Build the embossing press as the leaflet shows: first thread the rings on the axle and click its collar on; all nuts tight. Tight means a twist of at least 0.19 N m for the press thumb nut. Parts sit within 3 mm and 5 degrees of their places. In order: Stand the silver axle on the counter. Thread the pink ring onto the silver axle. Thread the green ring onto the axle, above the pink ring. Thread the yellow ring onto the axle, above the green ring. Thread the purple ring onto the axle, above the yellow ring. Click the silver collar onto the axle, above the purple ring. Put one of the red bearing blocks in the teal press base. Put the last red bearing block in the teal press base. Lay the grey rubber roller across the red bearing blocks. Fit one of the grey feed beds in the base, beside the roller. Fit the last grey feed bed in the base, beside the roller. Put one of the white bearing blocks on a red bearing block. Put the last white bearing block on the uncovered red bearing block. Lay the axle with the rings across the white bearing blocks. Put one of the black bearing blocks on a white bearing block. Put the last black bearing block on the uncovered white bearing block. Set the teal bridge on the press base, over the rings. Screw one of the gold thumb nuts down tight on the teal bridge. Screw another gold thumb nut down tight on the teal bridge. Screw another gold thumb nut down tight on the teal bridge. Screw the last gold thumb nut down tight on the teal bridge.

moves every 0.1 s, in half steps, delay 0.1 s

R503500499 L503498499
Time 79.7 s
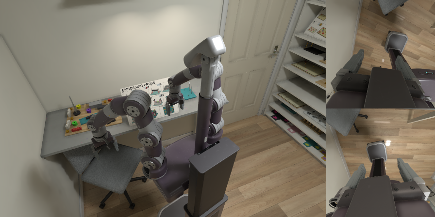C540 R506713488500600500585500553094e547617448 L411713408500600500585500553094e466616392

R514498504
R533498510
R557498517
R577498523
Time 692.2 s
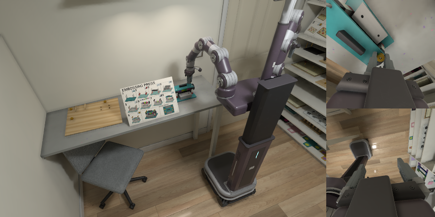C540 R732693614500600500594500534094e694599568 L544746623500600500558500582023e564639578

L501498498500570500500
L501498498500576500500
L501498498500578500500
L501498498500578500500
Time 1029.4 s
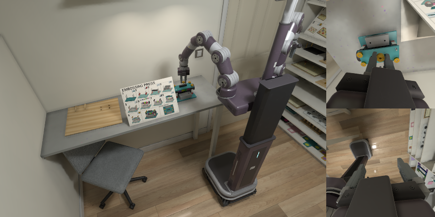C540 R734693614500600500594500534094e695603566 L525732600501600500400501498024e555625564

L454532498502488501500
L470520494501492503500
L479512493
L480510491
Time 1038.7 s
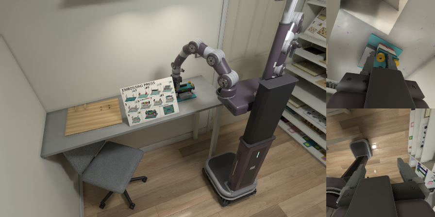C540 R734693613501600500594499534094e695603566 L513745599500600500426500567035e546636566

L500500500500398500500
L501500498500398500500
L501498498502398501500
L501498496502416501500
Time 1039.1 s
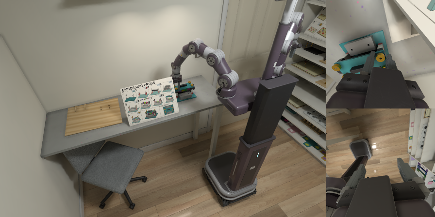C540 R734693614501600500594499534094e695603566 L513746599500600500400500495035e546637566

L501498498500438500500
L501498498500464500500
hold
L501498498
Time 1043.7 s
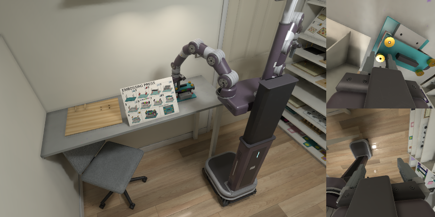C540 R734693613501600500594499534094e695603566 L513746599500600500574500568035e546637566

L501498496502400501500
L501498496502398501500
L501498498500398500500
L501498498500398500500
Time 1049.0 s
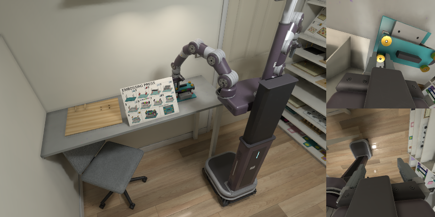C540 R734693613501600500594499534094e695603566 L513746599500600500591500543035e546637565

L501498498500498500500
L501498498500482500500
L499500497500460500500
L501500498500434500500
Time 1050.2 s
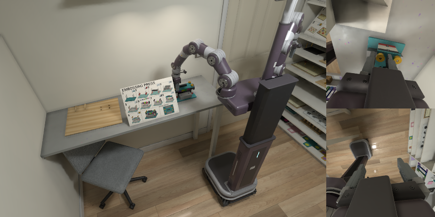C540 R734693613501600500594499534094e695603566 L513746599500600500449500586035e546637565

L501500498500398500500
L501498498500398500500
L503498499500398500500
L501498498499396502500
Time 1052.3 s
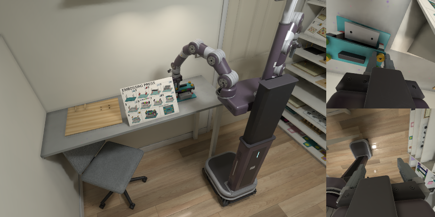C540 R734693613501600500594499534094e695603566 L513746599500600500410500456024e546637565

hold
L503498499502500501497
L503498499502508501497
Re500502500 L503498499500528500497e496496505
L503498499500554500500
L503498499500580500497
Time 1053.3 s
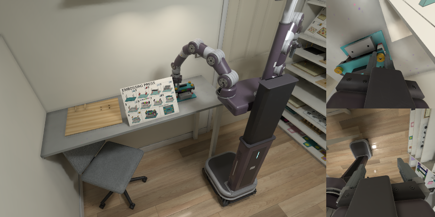C540 R734693613501600500594499534094e695603566 L513746599500600500409500541024e546637566

L503498499500604500500
L501498498500602500500
L501498498500602500500
L501498498500602500497
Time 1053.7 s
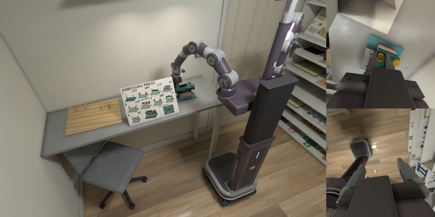C540 R734693613501600500594499534094e695603566 L513746599500600500465500594024e546637566

L501498498500602500500
L501498498500604500500
L501498498500602500500
L501498498500602500500
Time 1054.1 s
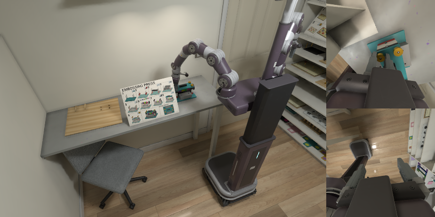C540 R734693613501600500594499534094e695603566 L513746599500600500542500591024e546637566

L503498499500594500500
L503498499500574500500
L503498499500550500500
L503498499500524500500
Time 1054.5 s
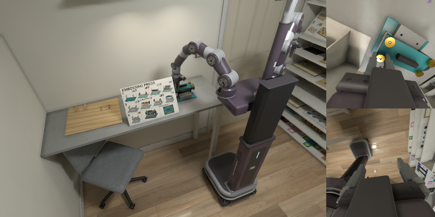C540 R734693613501600500594499534094e695603566 L513746599500600500587500549024e546637566

hold
hold
L503498499500500500515
L503498499500500500511
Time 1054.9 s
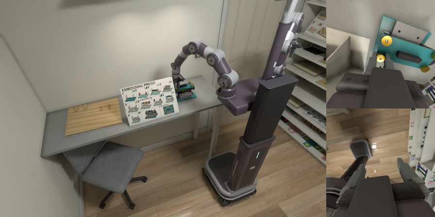C540 R734693613501600500594499534094e695603566 L513746599500600500590500543024e546637566

hold
hold
L499500497500498500500
L499498497500482500500
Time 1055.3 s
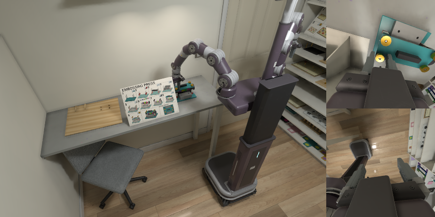C540 R734693613501600500594500534094e695603566 L513746599500600500590500543035e546637566

L501498498500460500500
L501498498500432500500
L501498498500410500500
L501498498500400500500
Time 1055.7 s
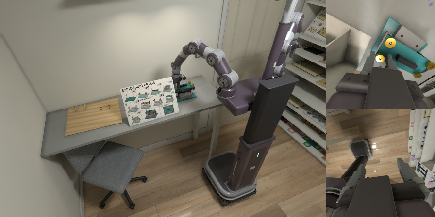C540 R734693613501600500594499534094e695603566 L513746599500600500567500574035e546637566

L501498498500398500500
L501498498500398500500
L501498498502398501500
L501498498502398501500
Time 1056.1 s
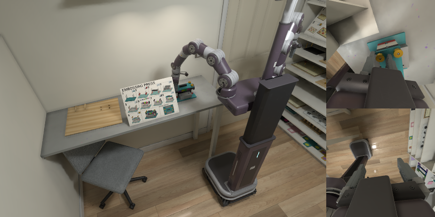C540 R734693613501600500594499534094e695603566 L513746599500600500495500600035e546637566

L501498496500398500500
L501498498500398500500
L501498498500398500500
L501500498500398500500
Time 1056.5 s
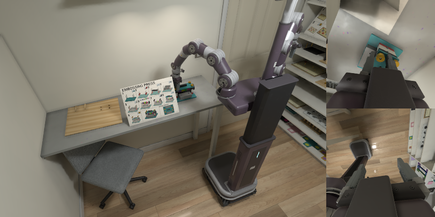C540 R734693613501600500594499534094e695603566 L513746599500600500426500567035e546637566

L501500498500398500500
L501498496500398500500
L501496496502400501500
L503498499502416501500
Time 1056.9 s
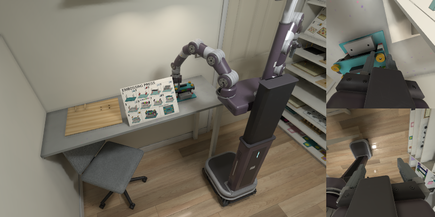C540 R734693613501600500594499534094e695603566 L513746599500600500400500495035e546637565

L503498499500436500500
L501498498500464500500
hold
hold
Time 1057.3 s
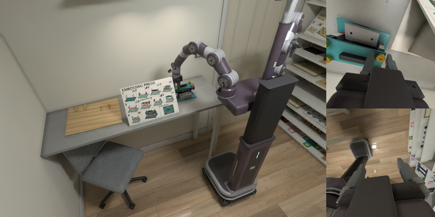C540 R734693613501600500594499534094e695603566 L513746599500600500410500456035e546637565

L501498498500500500497
hold
hold
hold
hold
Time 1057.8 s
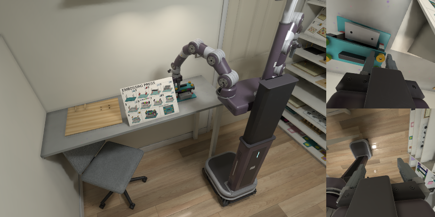C540 R734693613501600500594499534094e695603566 L513746599500600500410500456032e546637566

L501498498500500500497
hold
L501498498500500500497
hold
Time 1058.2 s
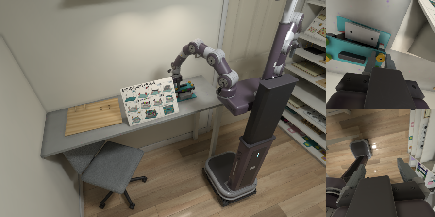C540 R734693613501600500594499534094e695603566 L513746599500600500410500456026e546637566

L501498498500500500497
hold
L503498499500500500497
hold
L503498499500500500497
L503498499500502500497
L503498499500518500497
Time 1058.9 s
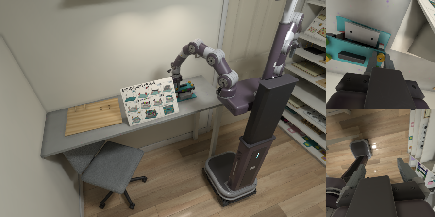C540 R734693613501600500594499534094e695603566 L513746599500600500410500456024e546637566

L503498499500540500500
L503498499500566500497
L503498499502590501500
L501500498502602501500
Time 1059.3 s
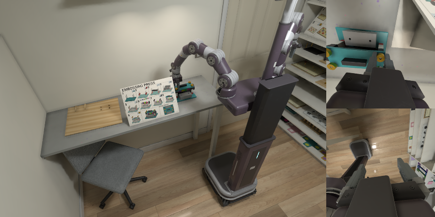C540 R734693613501600500594499534094e695603566 L513746599500600500400500494024e546637566

L501500498500602500500
L501500498500602500500
L501500498500602500500
L501500498500602500497
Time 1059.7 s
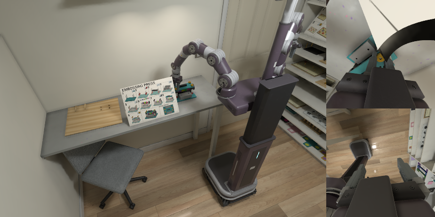C540 R734693613500600500594500534094e695603566 L513746599500600500425500566024e546637566

L501498498500602500500
L501498498500604500500
L501500498500604500500
L501500498500602500500
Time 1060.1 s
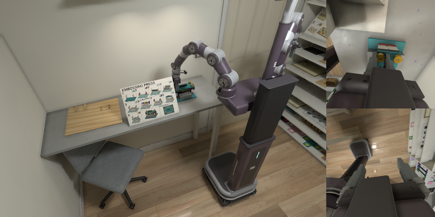C540 R734693613501600500594499534094e695603566 L513746599500600500494500600024e546637566

L501500498500602500500
L501500498500602500500
L501500498500600500500
L501498498500584500500
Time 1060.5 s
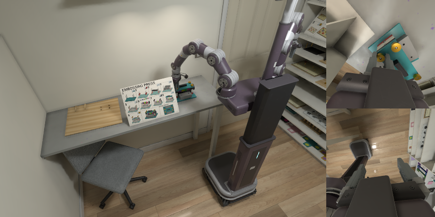C540 R734693613501600500594499534094e695603566 L513746599500600500566500575024e546637566

L501498498500564500500
L501498498500536500500
L501498498500512500500
hold
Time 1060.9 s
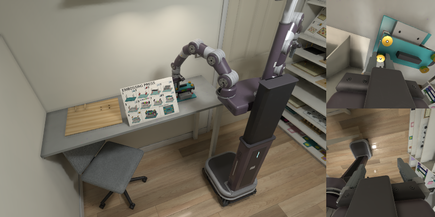C540 R734693613501600500594499534094e695603566 L513746599500600500590500543024e546637566

hold
L500498500500500500511
hold
hold
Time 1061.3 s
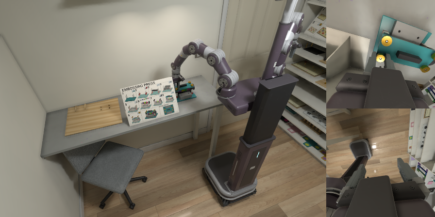C540 R734693613501600500594499534094e695603566 L513746599500600500590500543035e546638566

hold
L501498496502492501500
L501498496502472501500
L503498497500446500500
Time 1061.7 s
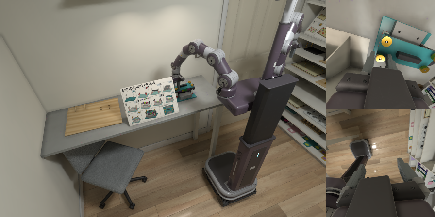C540 R734693613501600500594499534094e695603566 L513746599500600501588500548035e546637565

L503500499500420500500
L501500498500404500500
L501498498500398500500
L501498498500398500500
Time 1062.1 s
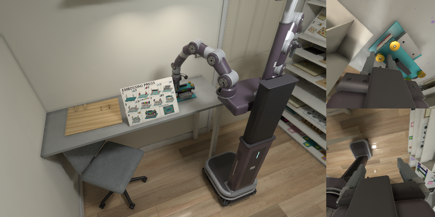C540 R734693613501600500594499534094e695603566 L513746599500600500543500590035e546637566

L501498498500398500500
L501498498500398500500
L501498498500398500500
L501498498502398501500
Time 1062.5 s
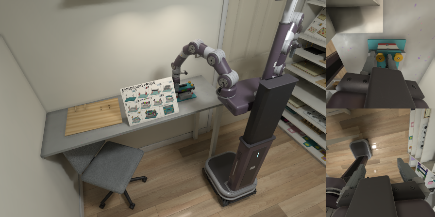C540 R734693613501600500594499534094e695603566 L513746599500600500466500594035e546638566

L501498498502398501500
L501498496500398500500
L501498496500398500500
L501498498502398501500
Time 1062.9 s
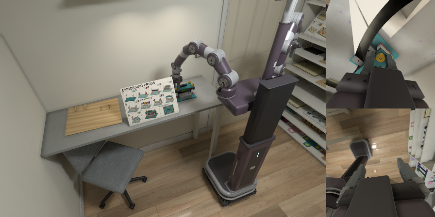C540 R734693613501600500594499534094e695603566 L513746599500600500410500543035e546637566

L501498498502398501500
L501498498500406500500
L501498498500426500500
L501498498500450500500
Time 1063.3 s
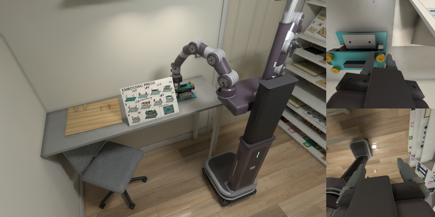C540 R734693613501600500594499534094e695603566 L513746599500600500404500471035e546637565

L501498498500478500500
hold
L501498498500500500500
hold
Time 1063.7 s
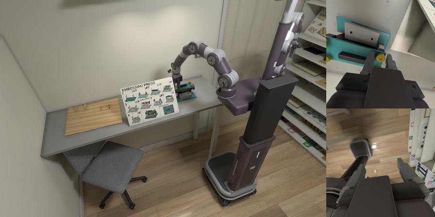C540 R734693613501600500594499534094e695603566 L513746599500600500410500456035e546638566

hold
L501500498500500500497
hold
L501498496502500501497
hold
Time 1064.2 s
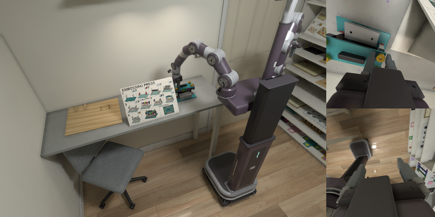C540 R734693614501600500594499534094e695603566 L513746599500600500410500456029e546637565

L501498498500500500497
hold
L501498498500500500497
L501498498
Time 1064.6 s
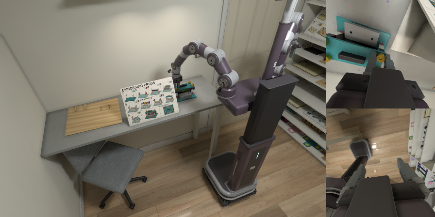C540 R734693613501600500594499534094e695603566 L513746599500600500410500456024e546638565

L503498499500500500497
hold
L501498498500510500497
L501498498500530500497
L501498498500552500497
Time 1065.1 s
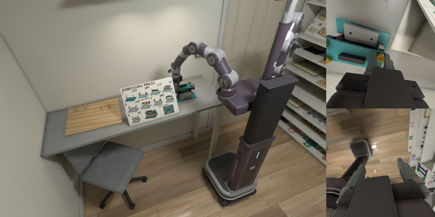C540 R734693613501600500594499534094e695603566 L513746599500600500406500466023e546638566

L501498498500578500500
L501498498500596500497
L501498498500602500500
L501498498500602500500
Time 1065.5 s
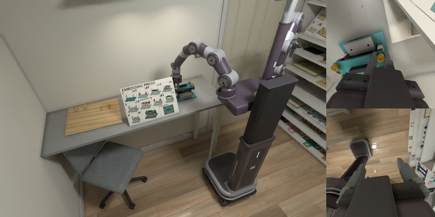C540 R734693613501600500594499534094e695603566 L513746599500600500405500533023e546638566

L501498498500602500500
L501498498500602500500
L503498499500602500500
L503498499500602500500
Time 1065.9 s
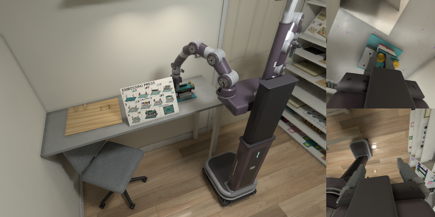C540 R734693613501600500594499534094e695603566 L513746599500600500456500590023e546638566

L503498499500602500500
L501498498500602500500
L501498498500602500500
L501498498500602500500
